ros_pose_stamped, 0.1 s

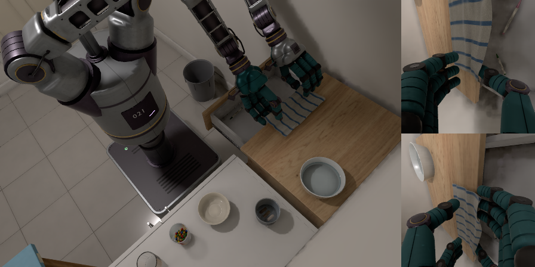R 526 411 181, 72 1 -69, -69 0 -72, 42, tips 0 -37 231, 37 34 234, 0 34 234, -37 36 234. L 530 616 179, 72 0 -69, -69 1 -72, 44, tips 0 37 231, 37 -35 234, 0 -35 234, -37 -34 234. Camera 924 -135 1220, -46 22 -86, 65 74 -15
right_pose: {position: {x: 0.5259, y: 0.4114, z: 0.1812}, orientation: {x: -0.652, y: 0.649, z: -0.272, w: 0.281}}
right_gripper: {position: 0.0424}
right_thumb: {thumb_x: 0.0000, thumb_y: -0.0365, thumb_z: 0.2314}
right_index: {index_x: 0.0368, index_y: 0.0341, index_z: 0.2344}
right_middle: {middle_x: 0.0000, middle_y: 0.0342, middle_z: 0.2344}
right_ring: {ring_x: -0.0368, ring_y: 0.0363, ring_z: 0.2341}
left_pose: {position: {x: 0.5303, y: 0.6163, z: 0.1794}, orientation: {x: -0.648, y: 0.653, z: -0.276, w: 0.277}}
left_gripper: {position: 0.0437}
left_thumb: {thumb_x: 0.0000, thumb_y: 0.0368, thumb_z: 0.2314}
left_index: {index_x: 0.0368, index_y: -0.0352, index_z: 0.2343}
left_middle: {middle_x: 0.0000, middle_y: -0.0352, middle_z: 0.2343}
left_ring: {ring_x: -0.0368, ring_y: -0.0340, ring_z: 0.2340}

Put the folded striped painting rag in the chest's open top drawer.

right_pose: {position: {x: 0.5258, y: 0.4111, z: 0.1814}, orientation: {x: -0.652, y: 0.649, z: -0.272, w: 0.281}}
right_gripper: {position: 0.0447}
right_thumb: {thumb_x: 0.0000, thumb_y: -0.0377, thumb_z: 0.2321}
right_index: {index_x: 0.0369, index_y: 0.0351, index_z: 0.2344}
right_middle: {middle_x: 0.0000, middle_y: 0.0353, middle_z: 0.2344}
right_ring: {ring_x: -0.0369, ring_y: 0.0351, ring_z: 0.2342}
left_pose: {position: {x: 0.5300, y: 0.6165, z: 0.1792}, orientation: {x: -0.648, y: 0.653, z: -0.277, w: 0.277}}
left_gripper: {position: 0.0441}
left_thumb: {thumb_x: 0.0000, thumb_y: 0.0375, thumb_z: 0.2322}
left_index: {index_x: 0.0369, index_y: -0.0347, index_z: 0.2344}
left_middle: {middle_x: 0.0000, middle_y: -0.0347, middle_z: 0.2344}
left_ring: {ring_x: -0.0369, ring_y: -0.0354, ring_z: 0.2343}
